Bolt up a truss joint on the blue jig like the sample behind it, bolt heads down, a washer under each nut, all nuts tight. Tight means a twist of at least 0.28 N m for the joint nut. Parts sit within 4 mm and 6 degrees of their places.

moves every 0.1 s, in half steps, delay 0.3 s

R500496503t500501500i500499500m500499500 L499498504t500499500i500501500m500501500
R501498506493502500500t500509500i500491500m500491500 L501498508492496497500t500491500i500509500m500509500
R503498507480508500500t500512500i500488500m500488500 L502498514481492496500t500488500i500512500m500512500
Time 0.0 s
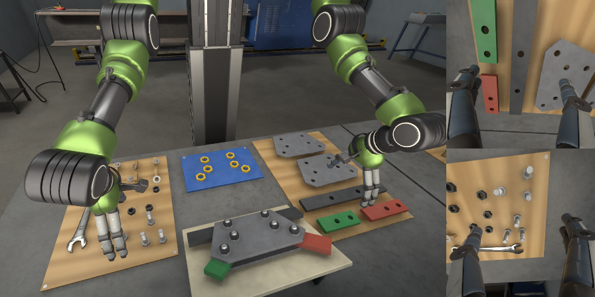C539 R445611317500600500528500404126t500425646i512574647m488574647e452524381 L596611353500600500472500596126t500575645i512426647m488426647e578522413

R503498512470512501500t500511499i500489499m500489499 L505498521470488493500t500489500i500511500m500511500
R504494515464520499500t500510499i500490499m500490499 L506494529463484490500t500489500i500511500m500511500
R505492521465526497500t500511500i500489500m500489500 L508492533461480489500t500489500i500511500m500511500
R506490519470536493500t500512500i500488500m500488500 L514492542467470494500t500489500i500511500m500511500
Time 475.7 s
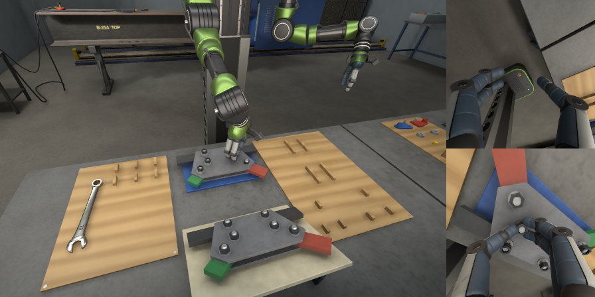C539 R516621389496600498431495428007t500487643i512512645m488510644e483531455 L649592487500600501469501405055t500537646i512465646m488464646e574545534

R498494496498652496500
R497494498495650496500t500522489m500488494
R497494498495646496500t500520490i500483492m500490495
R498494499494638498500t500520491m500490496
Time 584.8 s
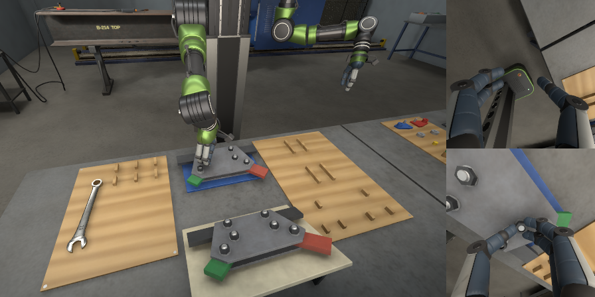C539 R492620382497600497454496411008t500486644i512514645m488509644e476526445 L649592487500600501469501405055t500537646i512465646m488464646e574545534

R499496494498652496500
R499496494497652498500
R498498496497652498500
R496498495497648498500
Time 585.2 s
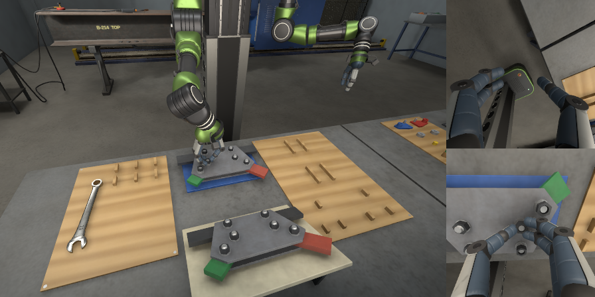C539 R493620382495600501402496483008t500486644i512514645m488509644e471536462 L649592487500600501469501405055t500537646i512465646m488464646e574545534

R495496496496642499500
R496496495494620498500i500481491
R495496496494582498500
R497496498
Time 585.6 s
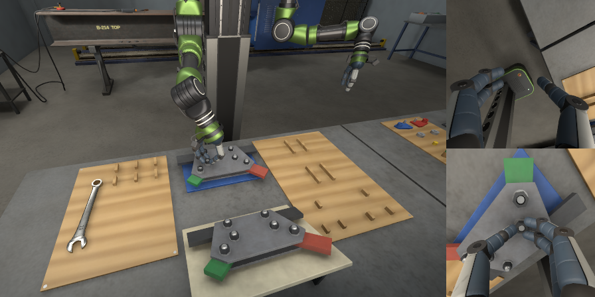C539 R493620382496600504415495552008t500486644i512514646m488509644e471540472 L649592487500600501469501405055t500537646i512465646m488464646e574545534

hold
hold
hold
hold
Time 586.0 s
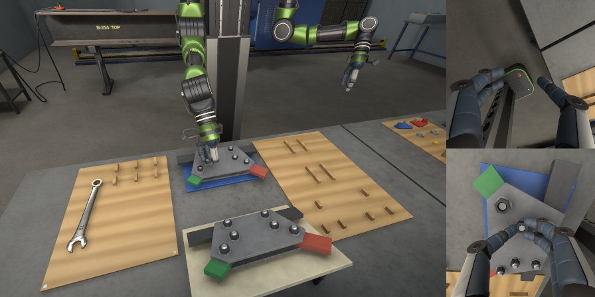C539 R493620382499600504453497588008t500487644i512514646m488510644e472542478 L649592487500600501469501405055t500537646i512465646m488464646e574545534

R496492499499498502500t500514493i500487495m500493497
R496490499500490500500t500502499i500498499m500499499
R494490501500458500500t500499500i500501500m500501500
R496490499500420500500t500498500i500502500m500502500
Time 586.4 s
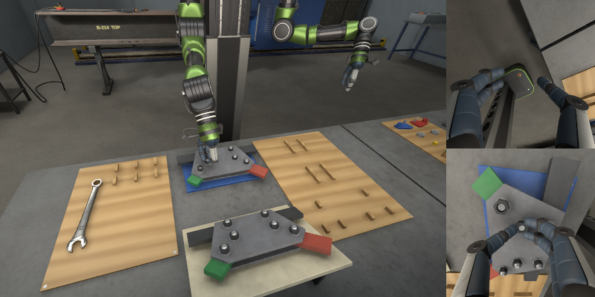C539 R493620382499600503454497589008t500487644i512514646m488510644e472542478 L649592487500600501469501405055t500537646i512465646m488464646e574545534

R496492499500388500500t500497500i500503500m500503500
R498496499498370499500t500496500i500504500m500506500
R501496498498360496500t500495500i500504500m500509501
R501498498498356496500t500494501i500503501m500508502
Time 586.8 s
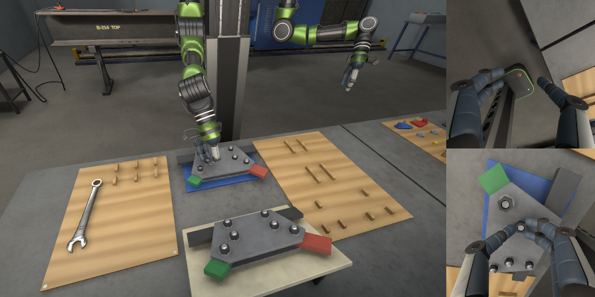C539 R492619382497600504434496575014t500483644i512516646m488512644e471542477 L649592487500600501469501405055t500537646i512465646m488464646e574545534

R501496498501356496500t500497501i500503501
R502496501502356497500
R502496501502356497500i500501500
R502496504501356498500
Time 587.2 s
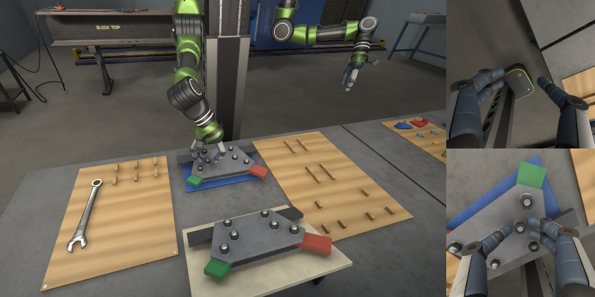C539 R492619382495600500401495509026t500477645i512521646m488521646e471539468 L649592486500600501469501405055t500537646i512465646m488464646e574545534

R502496501501356498500
R502496501503356500500i500503501
R500498503504356501500i500504501
R498496503504356501500i500502500
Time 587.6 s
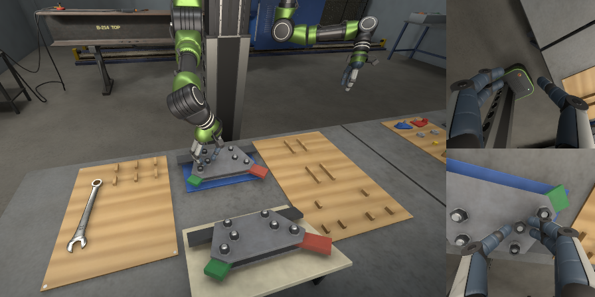C539 R492619382497600497423495436027t500476645i512519646m488522646e472532454 L649592487500600501469501405055t500537646i512465646m488464646e574545534

R499496504502356501500
R496496505502356501500m500504502
R496498505500356503500m500506502
R498496503500356503500m500502500
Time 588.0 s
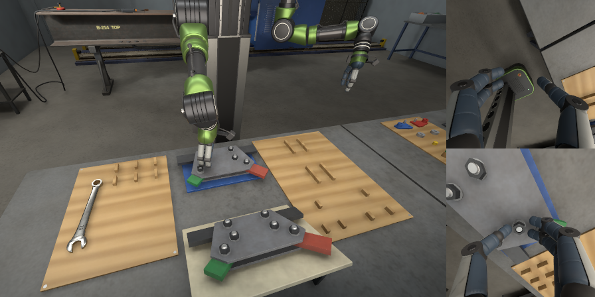C539 R492619381500600496501496400027t500477645i512523647m488518645e479523442 L649592486500600501469501405055t500537646i512465646m488464646e574545534

R498498503500358503500i500499500
R498498503500358503500
R498498503500356503500
R498498503500356503500
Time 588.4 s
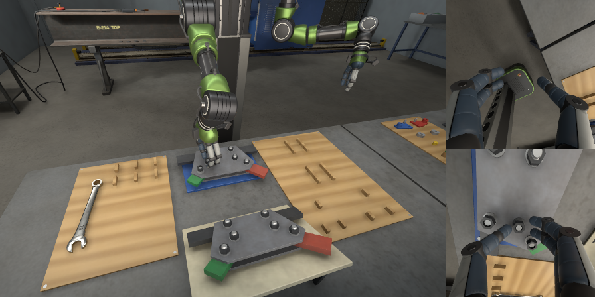C539 R492619381503600497564496423029t500477645i512523646m488523647e482524445 L649592486500600501469501405055t500537646i512465646m488464646e574545534

R498498503499356502500
R498498503499356502500
R498498503498356503500
R498498503496358502500
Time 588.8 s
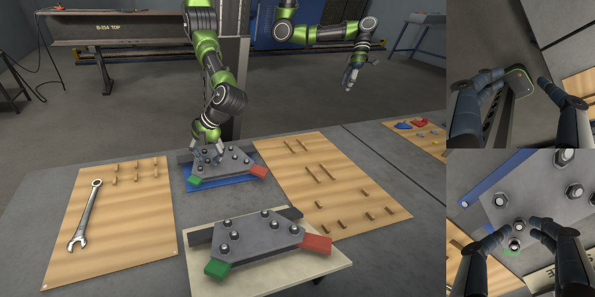C539 R492619381504600500599496491028t500477645i512522646m488523646e483532456 L649592487500600501469501405055t500537646i512465646m488464646e574545534

R497500500496382502500
R497500500497412500500
R498502499497446500500
hold
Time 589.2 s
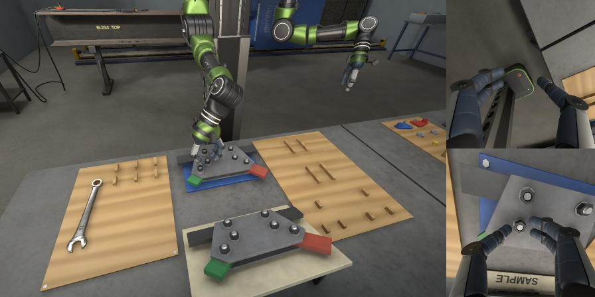C539 R492619382502600503572496569028t500477645i512522646m488523646e478540472 L649592487500600501469501405055t500537646i512465646m488464646e574545534

hold
R499500502
hold
hold
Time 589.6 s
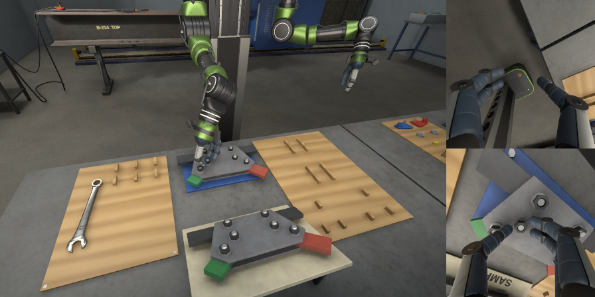C539 R492619382501600503555497584027t500478645i512522646m488523646e477541475 L649592487500600501469501405055t500537646i512465646m488464646e574545534

R497500500500484497500t500501500i500498500m500498500
R497502500500472497500t500504500i500495500m500496500
R499502502500478497500m500496500
R499502502500500500500t500504500i500495500m500496500
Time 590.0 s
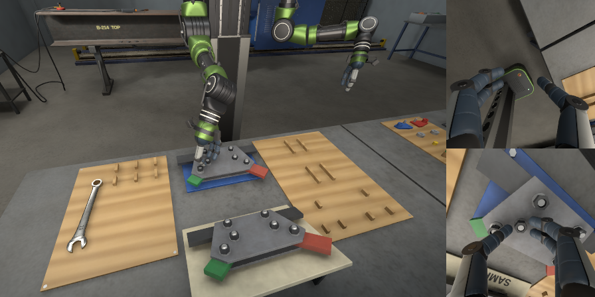C539 R492619382501600502554497584027t500478645i512522646m488523646e476541475 L649592487500600501469501405055t500537646i512465646m488464646e574545534

R500502503500548500500t500504500i500495500m500496500
R499502502500594500500m500496500
R499500502500626500500t500506498i500495499m500495499
R498500503500642500500t500520490i500486493m500486494
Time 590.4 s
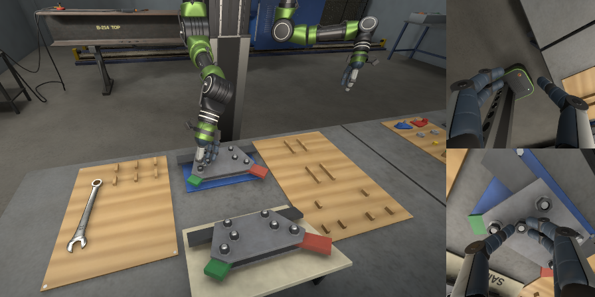C539 R492620382502600503547497588017t500483645i512516646m488518646e476541476 L649592487500600501469501405055t500537646i512465646m488464646e574545534

R498498503500646503500t500531482i500477488m500478489
R498498503500648503500t500530482i500476488
R499496504500650503500m500485493
R501496506502650501500t500527485i500473487m500497500
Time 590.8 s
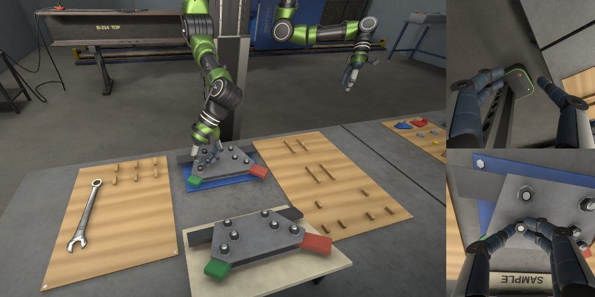C539 R492620381505600501591495541009t500485644i512513646m488510644e479538468 L649592486500600501469501405055t500537646i512465646m488464646e574545534

R504494505502650501500t500525487i500474487m500499500
R505494504503650500500t500523488i500475488m500501501
R506494502503650500500t500521489i500476489m500501501
R506494502503650500500t500520491i500478490m500503502
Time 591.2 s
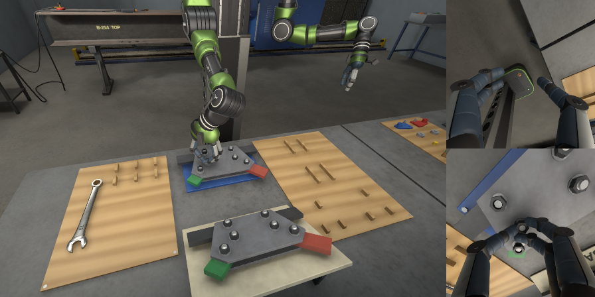C539 R491621382503600496588495452000t500488643i512515646m488496638e483529451 L648592487500600501469501405055t500537646i512465646m488464646e574545534

R507494500503650500500t500518491m500504502
R506496499501650498500t500517492i500480491m500505502
R507496497501650498500t500516493i500481492m500506503
R505496496500650497500i500482492
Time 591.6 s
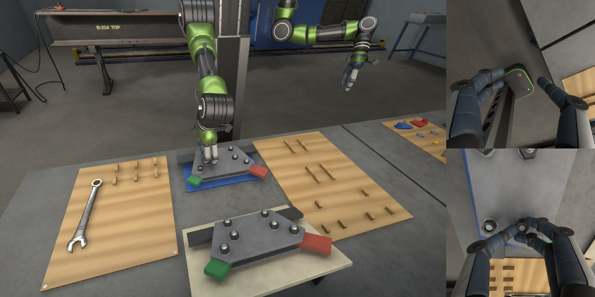C539 R491620382499600496525496403001t500487643i512515646m488496638e481522442 L648592487500600501469501405055t500537646i512465646m488464646e574545534

R506496495498652496500t500515494
R505496494498652496500
R503496492498652496500
R503496492498652496500
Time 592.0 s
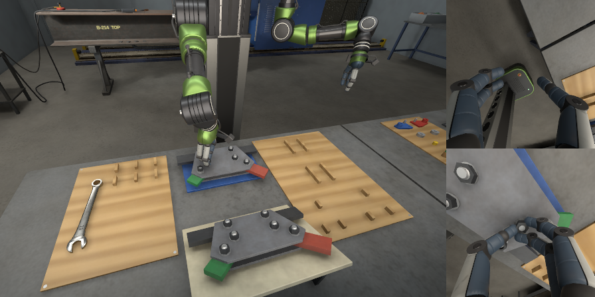C539 R492620383496600497456496410001t500487643i512515646m488496638e477525444 L649592487500600501469501405055t500537646i512465646m488464646e574545534

R501496491498650496500t500514494i500483493m500506503
R500496493495650496500t500513495i500484493
R497496493495652496500t500512495
R497496493494650498500i500484494
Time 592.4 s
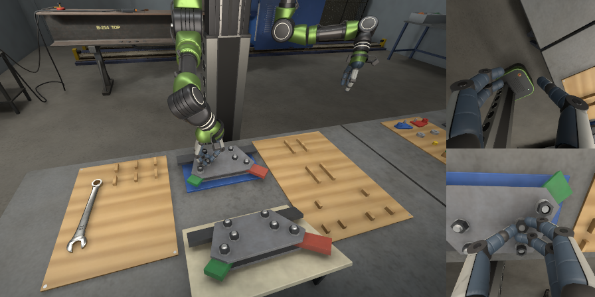C539 R493620383495600502402495481001t500487644i512515646m488497638e472535460 L649592487500600501469501405055t500537646i512465646m488464646e574545534

R495496494494646498500t500511496
R495498494494638498500i500485494m500507503
R495496494494606498500t500510496
R495496496494564498500i500486494m500507504
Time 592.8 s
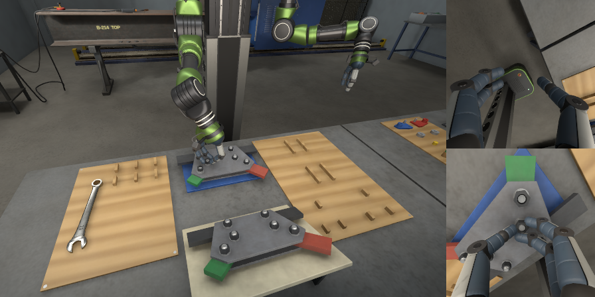C539 R493620382496600504413494550002t500487644i512515646m488497638e471540470 L649593487500600501469501405055t500537646i512465646m488464646e574545534

Rt500511496i500485494m500505504
R494498498t500512496i500484494m500504503
R494498498497504500500
Rt500511496i500486495
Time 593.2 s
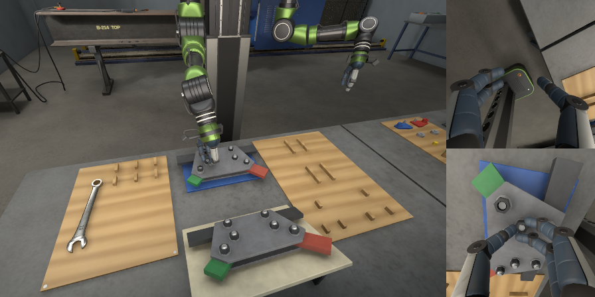C539 R493620382500600504452496588002t500486644i512515646m488498638e472542478 L649592487500600501469501405055t500537646i512465646m488464646e574545534

Rt500508498i500488496m500506504
Rt500505499i500490497m500507504
R493496500t500502499i500495498m500503501
R492492501499496502500t500500499i500500499m500500499
R492492501499468502500t500499500i500501500m500501500
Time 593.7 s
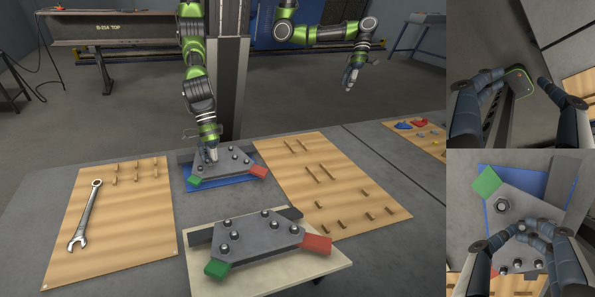C539 R493620382500600504454497589003t500487645i512516647m488498639e472542478 L649592487500600501469501405055t500537646i512465646m488464646e574545534

R494492501499430502500t500498500i500503500m500503501
R494494501499394502500t500497499i500504500m500505501
R497496500498372499500t500493499i500505499m500516505
R498498499500362497500t500493500i500504500m500523508
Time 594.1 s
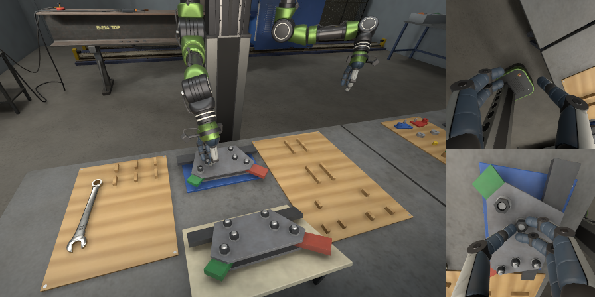C539 R493620382499600504447496585006t500484646i512517647m488498638e472542478 L649592487500600501469501405055t500537646i512465646m488464646e574545534

R501498498498358496500m500527509
R501500498500356497500t500498500i500501500m500527508
R500504500500354497500m500527508
R500498497501356496500t500501500m500504502
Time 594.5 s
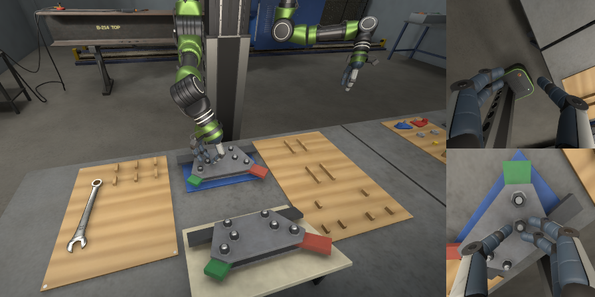C539 R492619382495600502403495525022t500476645i512522647m488510641e471539468 L649592487500600501469501405055t500537646i512465646m488464646e574545534

R502496501502356497500m500493499
R500494503502356497500m500490498
R504494498501356498500
R503498500503356500500i500504501m500497500
